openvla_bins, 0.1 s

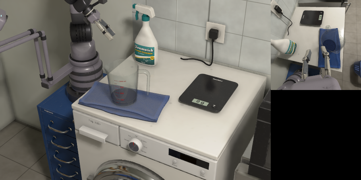R -94 -209 1554, 65 69 31, -14 52 -84, 32. Camera 939, -3 -83 -56

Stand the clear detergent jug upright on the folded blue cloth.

done
